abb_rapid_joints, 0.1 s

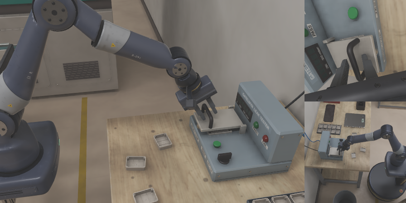R joints 1 40 75 2 35 87, 677 -12 110, 50 0 -86, -86 -1 -50, 32. Torso joints 522. Camera 377 -709 694, 13 80 -59, 99 -17 0
MoveAbsJ [1.5,40.3,74.9,1.7,34.6,86.8], vmax, fine, tool0;
g_MoveTo 31.9;
Set_torso [521.9];

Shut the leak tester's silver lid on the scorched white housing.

MoveAbsJ [1.5,39.5,75.3,1.7,34.9,86.8], vmax, fine, tool0;
